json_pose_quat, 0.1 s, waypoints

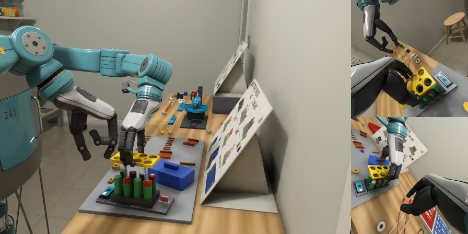R 441 -265 198, 0 0 -100, 97 24 0, 12, tips 15 28 125, 15 66 125, 6 44 74. L 490 -130 134, 0 -1 -100, 23 97 -1, 57, tips 15 -5 124, 23 -78 125, 7 -78 125. Camera 611 -827 442, -3 96 -28, 100 4 2
{"right": {"position": [0.441, -0.265, 0.198], "rotation": [0.001, -0.615, -0.788, -0.002], "gripper": 0.012, "thumb": [0.015, 0.028, 0.125], "index": [0.015, 0.066, 0.125], "middle": [0.006, 0.044, 0.074]}, "left": {"position": [0.490, -0.130, 0.134], "rotation": [0.001, -0.117, -0.993, 0.006], "gripper": 0.057, "thumb": [0.015, -0.005, 0.124], "index": [0.023, -0.078, 0.125], "middle": [0.007, -0.078, 0.125]}}

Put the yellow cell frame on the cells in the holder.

{"right": {"position": [0.441, -0.265, 0.197], "rotation": [-0.001, -0.613, -0.790, 0.000], "thumb": [0.016, 0.028, 0.124], "index": [0.016, 0.066, 0.125], "middle": [0.006, 0.044, 0.075]}, "left": {"position": [0.489, -0.135, 0.120], "rotation": [-0.002, -0.106, -0.994, 0.001], "gripper": 0.042, "thumb": [0.015, -0.010, 0.124], "index": [0.023, -0.076, 0.125], "middle": [0.007, -0.075, 0.125]}}
